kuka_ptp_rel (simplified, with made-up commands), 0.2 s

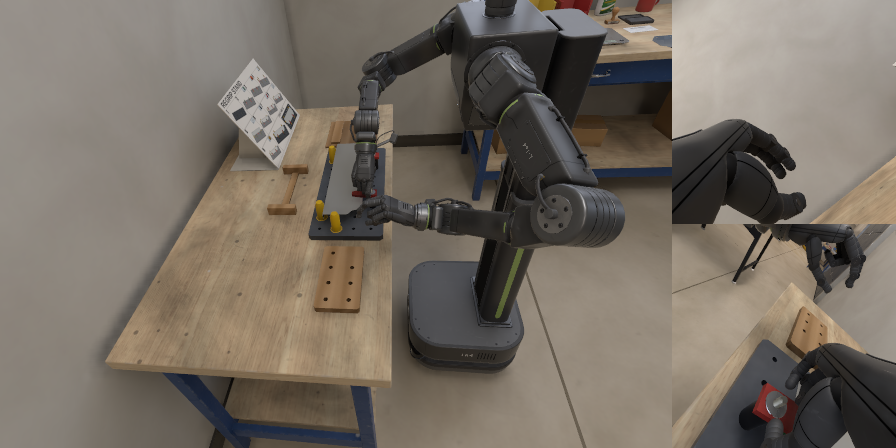R joints 62 19 -93 108 58 -49 6, 354 107 920, -1 2 -100, 8 100 2, 21, tips 14 16 91, 14 62 92, 5 37 60, -9 35 52, -18 34 47. L joints -55 72 -11 134 -89 -66 130, 349 306 1004, 86 1 -50, -50 -1 -86, 22, tips 13 -22 104, 20 -57 105, 5 -57 105, -8 -34 55, -18 -33 50. Torso joints 808. Base. Camera 273 950 1593, 17 -72 -68, -99 -13 -11

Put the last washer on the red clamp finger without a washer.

R: GRIP(21.1)
R: SET_middle({middle_x 0.0, middle_y -0.1, middle_z 1.7})
R: SET_ring({ring_x 0.0, ring_y -0.1, ring_z 1.4})
L: GRIP(21.7)
